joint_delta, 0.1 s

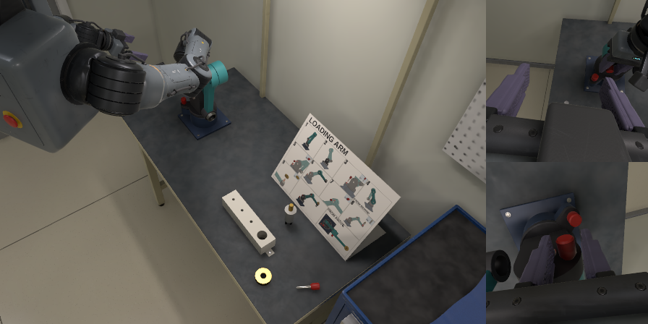R joints 53 2 -60 39 -62 -34 133, 580 -16 181, 10 18 -98, 48 85 21, 36. L joints 51 55 -81 120 -13 -47 71, 528 136 367, 74 -30 -61, -49 -86 -18, 94. Torso joints 583. Base. Camera -414 -753 1264, 56 27 -79, 43 -90 0

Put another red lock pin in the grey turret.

R497508502521491491513501 B500500500
